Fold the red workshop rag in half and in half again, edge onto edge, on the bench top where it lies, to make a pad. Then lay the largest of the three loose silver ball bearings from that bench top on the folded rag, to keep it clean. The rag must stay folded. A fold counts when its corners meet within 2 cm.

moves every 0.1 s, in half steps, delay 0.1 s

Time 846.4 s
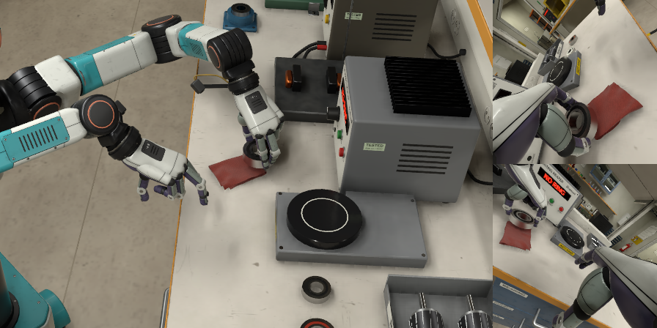C541 R479747506518598496598482488093t515490622i524603619m507605623r491531578l482532570e380704460 L519758551514599509447500584059t514490623i524414623m506418623r492472564l483469556e464744632

R520550592497476490500e550542526 L503510503501494498500t503456485m501527492
R520556576497478492500e546548520 L500508500501496498500
R520558559497482492500e541552516 L498506499
R516548536498486493500e533558504 L497504501
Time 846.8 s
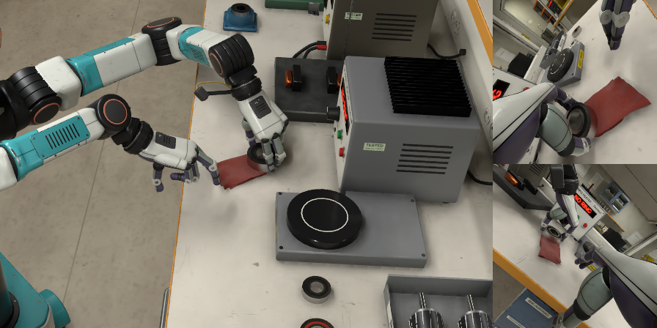C541 R484758525524597497597476505093t515490622i524603619m507605623r491531578l482532570e390711466 L521761552514598510442500581059t514490623i524414623m507418623r492472564l483469556e464746633

R509538514500490496500e520548493
R503518503
hold
R500500500
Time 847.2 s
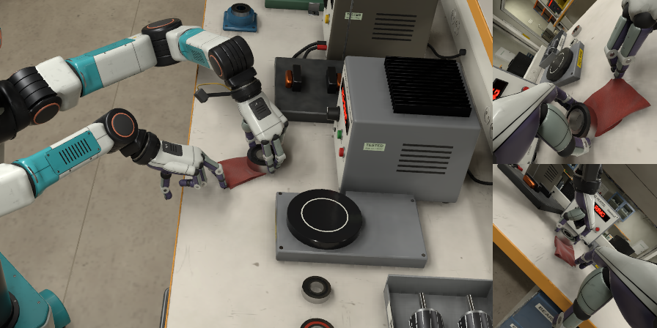C541 R486766530527596498595473513093t515490622i524603619m507605623r491531578l482532570e394720466 L521762552514598510442500581059t514490623i524414623m507418623r492472564l483469556e464746633

Lt504456485i495524498
hold
hold
R497502503492500499500e505502508
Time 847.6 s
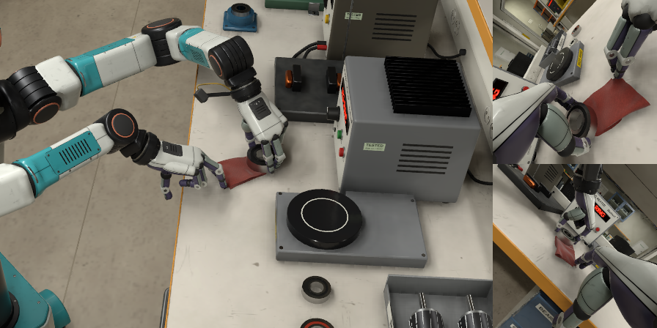C541 R486766530528596498595473512093t515490622i524603619m507605623r491531578l482532570e394721466 L521762552514598510441500581059t515490623i524414623m507418623r492472564l483469556e464746633

R496508505486500497500e507506509
R498510506491498496500e509512505
R497510501496500499500e504520495 L498498499
hold
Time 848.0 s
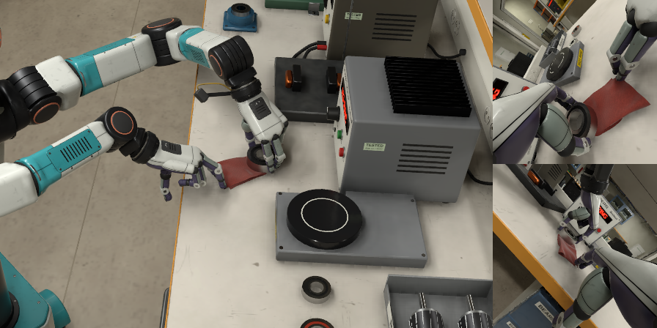C541 R486767531529595492595472515093t515490622i524603619m506605623r491531578l482532570e395722467 L521762552514598510441500581059t515490623i524414623m507418623r492472564l483469556e464746633

R499500502
R504500501
R506500500
R506498500
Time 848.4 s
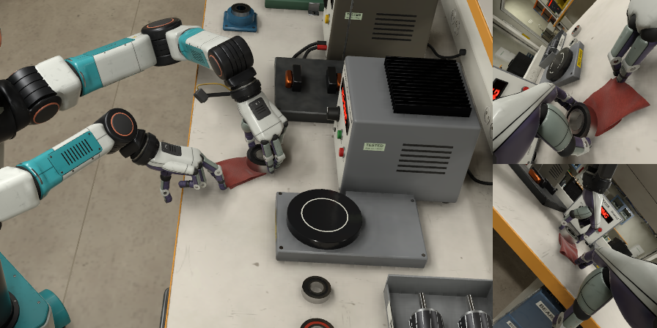C541 R486768531529595491595472514093t515490622i524603619m506605623r491531578l482532570e396724467 L521762552514598510442500581059t515490623i524414623m507418623r492472564l483469556e464746633

R506498500
R504500501
R502500501
hold
